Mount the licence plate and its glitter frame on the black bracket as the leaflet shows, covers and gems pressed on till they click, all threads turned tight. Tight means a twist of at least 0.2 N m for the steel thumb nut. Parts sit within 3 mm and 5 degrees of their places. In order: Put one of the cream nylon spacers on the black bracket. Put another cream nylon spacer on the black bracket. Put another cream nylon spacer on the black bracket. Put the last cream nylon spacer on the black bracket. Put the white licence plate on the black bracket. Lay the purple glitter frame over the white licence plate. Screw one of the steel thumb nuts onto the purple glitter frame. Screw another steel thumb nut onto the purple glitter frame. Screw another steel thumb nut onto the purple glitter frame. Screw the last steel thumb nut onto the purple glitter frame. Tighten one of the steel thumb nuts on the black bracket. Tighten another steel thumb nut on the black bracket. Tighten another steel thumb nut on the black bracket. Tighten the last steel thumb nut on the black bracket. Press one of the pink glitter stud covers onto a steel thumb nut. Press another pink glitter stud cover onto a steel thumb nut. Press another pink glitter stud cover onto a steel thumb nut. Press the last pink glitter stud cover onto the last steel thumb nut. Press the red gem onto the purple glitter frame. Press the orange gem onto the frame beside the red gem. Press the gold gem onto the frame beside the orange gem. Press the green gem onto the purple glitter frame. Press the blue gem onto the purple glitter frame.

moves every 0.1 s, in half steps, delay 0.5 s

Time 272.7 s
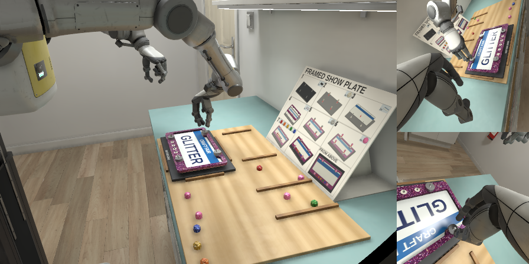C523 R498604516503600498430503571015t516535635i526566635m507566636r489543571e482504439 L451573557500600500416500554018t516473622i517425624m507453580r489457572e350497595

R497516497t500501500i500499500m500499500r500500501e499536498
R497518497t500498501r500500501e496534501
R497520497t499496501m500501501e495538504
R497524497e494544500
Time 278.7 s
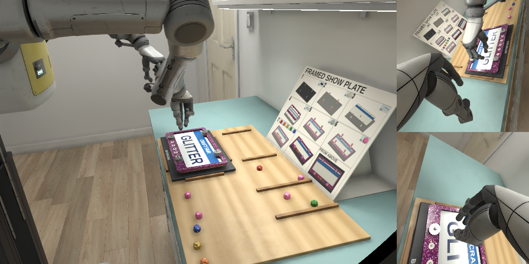C523 R476603511501600496515504599015t516535634i526565635m507567635r489544571e492505415 L451573557499600500416500554018t516473622i517425624m507453580r489457572e350496596

R493502492498440501500e471506549
hold
R499498496
hold
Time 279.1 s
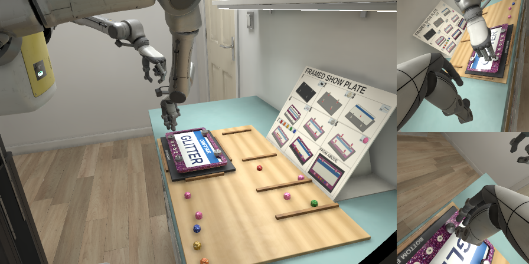C523 R468604509503600498444504583005t517541632i525562634m507563634r489544569e487490429 L451573557500600500416500554018t516473622i517425624m507453580r489457572e350496595

hold
hold
hold
hold
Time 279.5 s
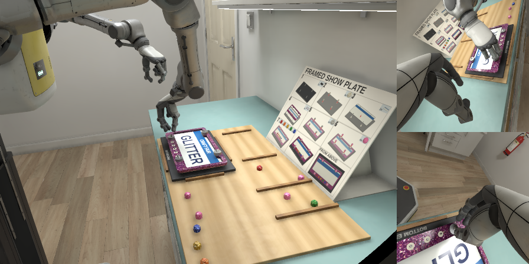C523 R467605509503600498419504558014t516536634i525566635m507566635r489544571e481489439 L451573557500600500416500554018t516473622i517425624m507453580r489457572e350496596

hold
R497508497
R496516498t500505499i500498499m500498499r500500499e503526500
R499520498t500500501i500499500m500499500r500499500e506532495
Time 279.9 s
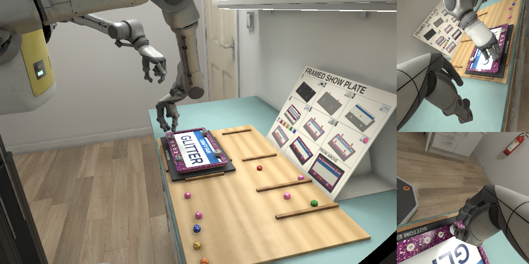C523 R466604509503600498419504558015t516535634i525566635m507566635r489544571e481489440 L451573557500600500416500554018t516473622i517425624m507453580r489457572e350496595

R500518497t500502500i500499500m500499500r500499500e505528496
R497518497t500508498i499496499m500496499r500500498e503532500
R497520497t500501500i500501500m500501500r500501500
R500522497t500505499i500498500m500499500r500501499
R500532497500502500500t500505499i500499500m500499500r500500497e503540500
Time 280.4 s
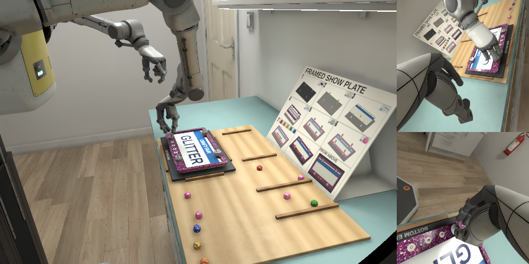C523 R466606509503600498419504558014t516536634i525566635m507566635r489544571e481491439 L451573557500600500416500554018t516473622i517425624m507453580r489457572e350496595

R500534497498516501500t500504499r500500497e513548481
R500536497500534503500t500503499r500500497
R499538496500548503500r500500497
R499538496500554503500t500504500r500501497
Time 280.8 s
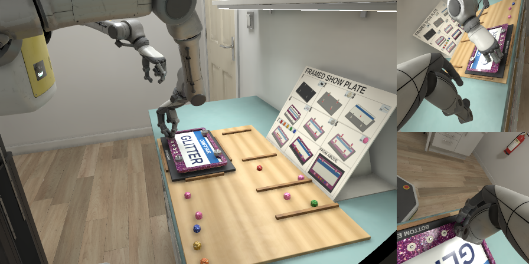C523 R466610509503600498419504558007t517540633i525563634m507563634r489543570e482496438 L450573557500600500416500554018t516473622i517425624m507453580r489457572e350496595

R499538496500558503500t500504500r500501499
R499538496500562503500t500504500
R499534496500562503500t500505499r500500502
R499534493501562502500t500507499i500499500
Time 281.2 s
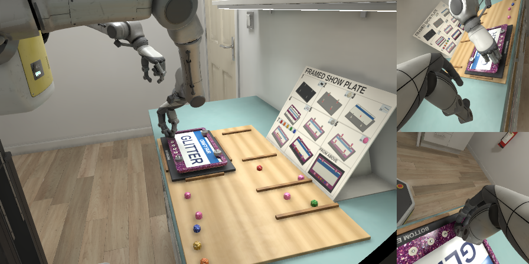C523 R466610509504600498427504568007t517540633i525562635m507563633r489544567e485498434 L450573557500600500416500554018t516473622i517425624m507453580r489457572e350496596

R499534493501560502500t500508498m500500501
R499534493501558502500t500509498i500498499
R498534494500556503500t501510497m500499501e501568480
R498534494500554503500t501511497i499497499m500498501r500500499e496564493
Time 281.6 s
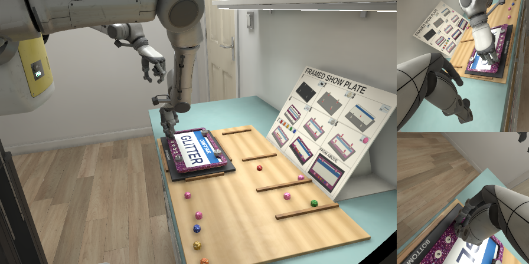C523 R466611509502600496462504592006t517539633i525562634m507561632r489545565e488500427 L450573557500600500416500554018t516473622i517425624m507453580r489457572e350497596

R496534495501554502500t501512497e493564498
R496534495501554502500t501513496i499496499e492564499
R496534495501554502500t501514496m500498501e488562508
R496534495500554500500t501515495i499496498m500498500r500500499
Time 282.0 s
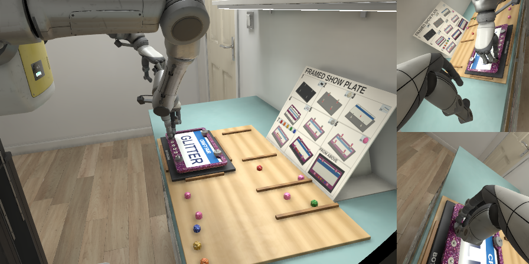C523 R467611509501600496505504600006t517540633i525562634m507561632r489545566e491506420 L450573557500600500416500554018t516473622i517425624m507453580r489457572e350496596

R495534494498554501500t501516495i499495498
R495534494498554501500t501517494m499497499
R496534495500556500500t502518493i499494498r500501499e477554525
R496534495500556500500t502519493i498494498m499495499e474552531
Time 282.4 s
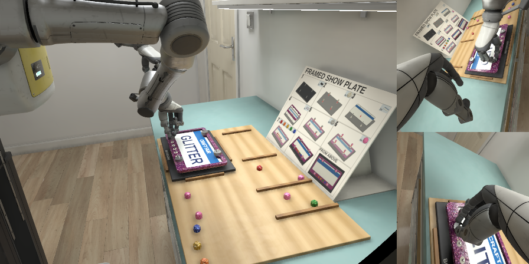C523 R467611509499600497544503590004t517540633i525561634m507559632r489545566e490513420 L450573557500600500416500554018t516473622i517425624m507453580r489457572e350496596

R495534497498556501500t502521493i498494498r500501499e473554529
R495534494498556501500t502522492i498494498m499493499r500500499e471554531
R496534493498556501500t502522492i498493498m500496499r500500499e470552529
R498534494497556500500t502519493i498493498m500499500r500500498e467550532
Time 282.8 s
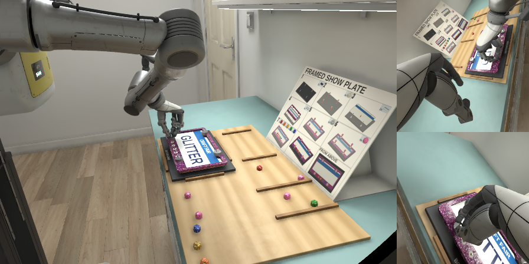C523 R467611509497600498574503567005t517540633i526561634m507560632r489545565e488520422 L450573557500600500416500554018t516473622i517425624m507453580r489457572e350496596

R499534493497554500500t501518493e465550530
R499534493496554501500t501517494i497494498r500501498e464550529
R501534492496556501500t501516494i497495498m500499500e463548530
R501534492496552501500t501514495e464544526
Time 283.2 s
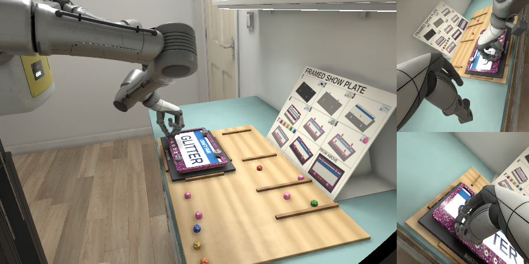C523 R467611509496600500594503533001t517541633i526561633m506556631r489546564e484527428 L450573557500600500416500554018t516473622i517425624m507453580r489457572e350496596

R501534489496534501500t501514495
R501534489t501515494
Rt501516493i497494498
Rt501517493m500496500
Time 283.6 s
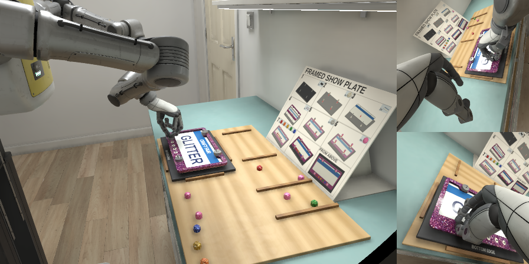C523 R466611509496600502600504495000t517543632i527560634m506557631r489546561e479534433 L450573557500600500416500554018t516473622i517425624m507453580r489457572e350496596

R501532489t501517493
R501522489497504500500t500510496i498498499m501501501r500499502
R501508489t498495500i499506501m501509503r500498507
R501498489t497485502i499512502m501514504
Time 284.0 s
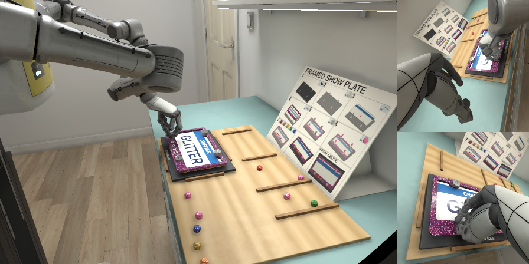C523 R466611510496600503596504472000t518544632i527560633m506559631r489547561e476537436 L450573557500600500416500554018t516473622i517425624m507453580r489457572e350496596

R502486490t497483503i499513502m501515505r500499506
R499474493i499511501m501514504r500499505
R498470494499494498500t499496501i499503501
R506474492499458498500m500501500e530458479
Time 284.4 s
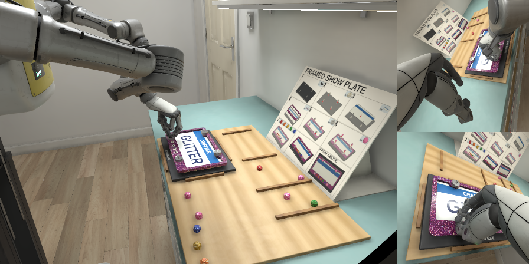C523 R466611510496600503596504471000t518544632i527560633m506559631r489546562e476538436 L450573558500600500416500554018t516473622i517425624m507453580r489457572e350496596

R518480484500420500500i500499500m500498500e552436450
R535486467500402500500e564428415
R548492452501400502500m500498500e564428388
R561494439500398503500e557430371
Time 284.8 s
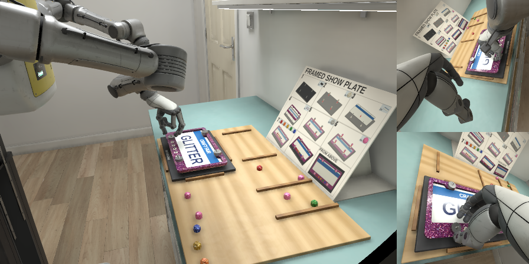C523 R467607508496600502596504471031t515528634i526574635m507575636r489544571e476537435 L451573557500600500416500554018t516473622i517425624m507453580r489457572e350496595

R568496432500398503500t501503500i500498500m500498500e544432363
R573498428501398502500t501506500i500495500m500495500e530432370
R576498426501398502500t501506500i500495500m500494500e517428392
R576500428503398503500t501505500i500495500m500495500e507416435
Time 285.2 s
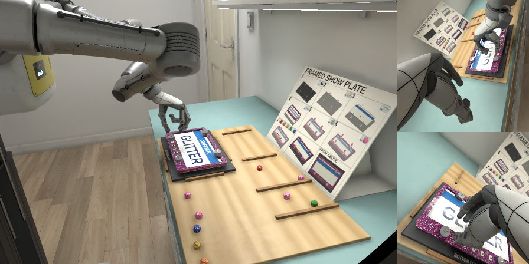C523 R472603504497600499596503528030t515528635i526573635m507574636r489544572e486525425 L451573557500600500416500554018t516473622i517425624m507453580r489457572e350496595

R573500431503398503500t501507498i500497499m499497498r500500499
R566500439501400502500t500501500i500499500m500499500r500500499
R557500447501400502500t500499500i500499500r499500500
R542500460500400503500r500500501e491490572
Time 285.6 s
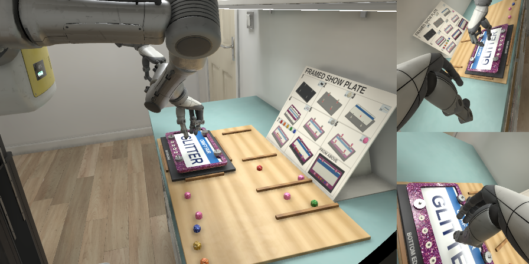C523 R487603490499600496550504586022t515532635i526570635m507570636r489544572e496510398 L451573557500600500416500554018t516473622i517425624m507453580r489457572e350496595

R526500472498406501500e496532556
R513504481497440503500e498536534 Le498510501
R504502489497478503500e499520520
Re498506510
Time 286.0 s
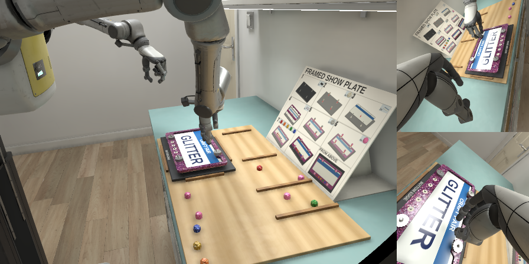C523 R502604477502600497477503597014t516537634i526567635m507566635r489544571e496492394 L451573557500600500416500554018t516473622i517425624m507453580r489457572e350496595

hold
hold
R500508500t500501500i500499500m500498499
R500518500t500503499r500500499e502528499
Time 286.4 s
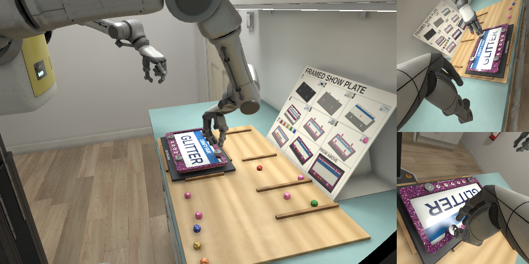C523 R507605472502600498430503571015t516535634i526566635m507566636r489544572e495493403 L451573557500600500416500554018t516473622i517425624m507453580r489457572e350496595

R499520498t501508498i499497499m499496498r500500497e502530496
R499518498t499500500i500501500m499500500r500500499e502530499
R497518497t500503500i500498500m500499500e502532496
R499520498t500506498i500496499m500497499r500500498e500534497
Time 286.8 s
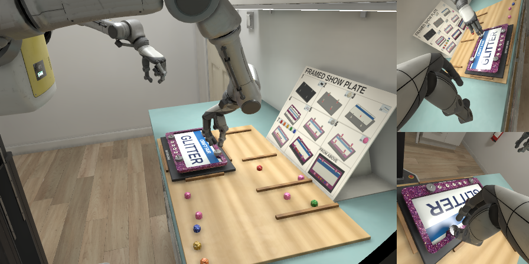C523 R507605472502600498430503571015t516535634i526566635m507566636r489544572e495494404 L451573557500600500416500554018t516473622i517425624m507453580r489457572e349497595

R499524498t501511496i499494498m500495498r500500497e499538496
R499532496500504500500t500498501i500502501m500502502r500500502e499544490
R499534496500518500500m500505503r500500503e501538480
R500536494500534500500t500503499i500501500m500503502r500500502e503530470
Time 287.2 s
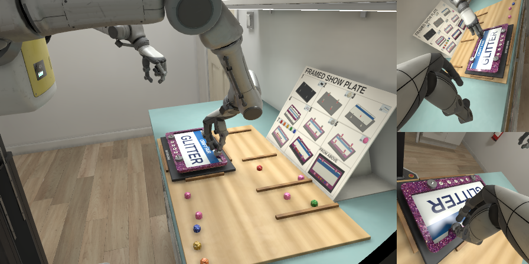C523 R507609473502600497430503571009t517539633i525565635m506564634r489544570e495499404 L451573557500600500416500554018t516473622i517425624m507453580r489457572e350497595

R500536494498548501500t500508498i500497499m500500501r500500497
R500538494500556503500t501512497i499494498m500498501
R499536496501558502500t502520494i498491497m500494500r500500497
R499538493501560502500t503528489i498488495m499491498r500500497
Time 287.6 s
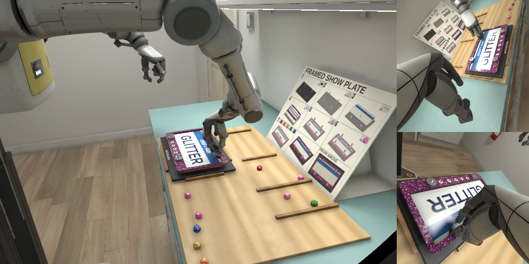C523 R507610473503600498432503573008t517538633i525562635m507562632r489543570e496503401 L450573557500600500416500554018t516473622i517425624m507453580r489457572e350497596

R499538493500562503500t503529488i498488495m499490497r500500497
R498538494500562503500t503530487r500500497
R498538494501560502500t503530487r500501497
R495538494501560502500t503528488i498490496m499500500r500501497
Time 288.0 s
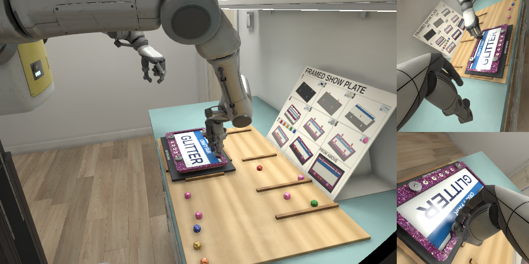C523 R507611473502600497463504593008t517538633i525562635m507562632r489543568e496502394 L450573557500600500416500554018t516473622i517425624m507453580r489457572e350497596

R495538494501558502500t502525490i498492497m500502501
R493536495500554503500t502522492i498493498m500503502r500501498
R495536497498554501500t502520492i498494498m501503501e498542501
R495536497498554501500t502519493m500503501r500501499e498544504
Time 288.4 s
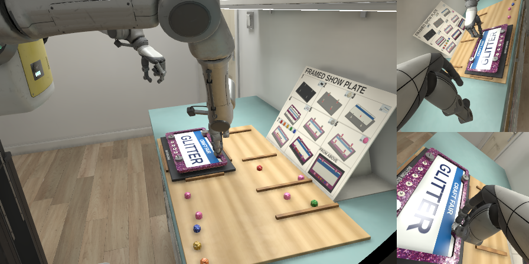C523 R508611473501600496507504600001t517539633i525560633m506553629r489544564e497501388 L450573557500600500416500554018t516473622i517425624m507453580r489457572e350497596

R495536497500554500500t501518494i498495499r500501499e498548510
R495536497500556500500t501518494e498546515
R495536497498556501500t502518494e497544521
R497536497498556501500t501518494e497546527
